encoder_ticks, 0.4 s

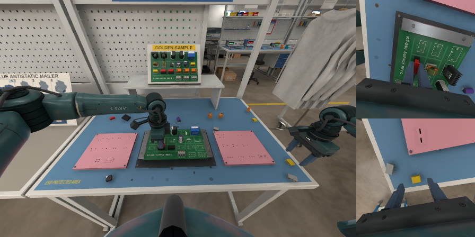R joints 51 85 -59 97 -94 83 -82, 385 -499 50, 0 0 -100, 100 5 0, 58. L joints 93 24 -102 95 -88 79 -19, 455 63 60, 0 0 -100, 100 0 0, 11. Torso joints 395. Base. Camera 115 -3 478, 78 -2 -63, -3 -100 0
2631,3016,1381,3149,981,2997,1116,58,3109,2318,883,3134,1047,2943,1835,11,395,0,0,2048

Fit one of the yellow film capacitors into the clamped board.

2613,3009,1370,3142,972,2968,1118,38,3110,2317,883,3134,1047,2943,1836,0,395,0,0,2048
